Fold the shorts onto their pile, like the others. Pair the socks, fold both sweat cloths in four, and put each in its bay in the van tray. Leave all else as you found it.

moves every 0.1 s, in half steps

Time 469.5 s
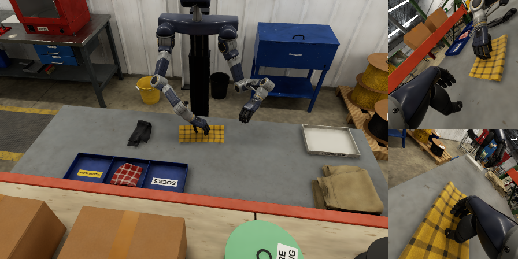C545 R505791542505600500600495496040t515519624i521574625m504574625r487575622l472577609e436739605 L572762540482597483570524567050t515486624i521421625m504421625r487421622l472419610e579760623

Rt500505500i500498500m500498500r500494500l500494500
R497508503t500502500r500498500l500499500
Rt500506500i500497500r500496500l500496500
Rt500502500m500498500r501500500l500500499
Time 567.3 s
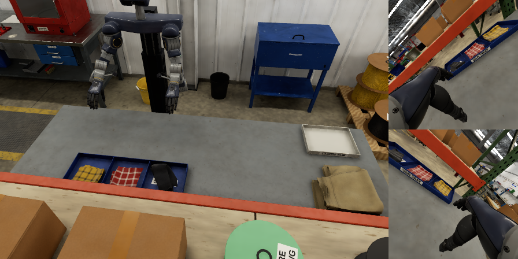C545 R346748563496597474485474404096t515488623i521606624m504606625r487607622l472604602e316756649 L458747550497597475515526595096t515512623i521395625m504394626r488393622l472396602e470766635

hold
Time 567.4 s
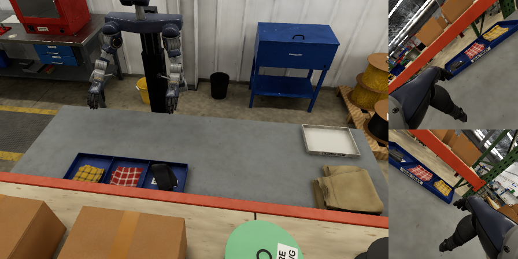C545 R346748563496597474485474404096t515488623i521606624m504606625r487607622l472604602e316756649 L458747550497597475515526595096t515512623i521395625m504394626r488393622l472396602e470766635

hold
hold
hold
hold
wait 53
done
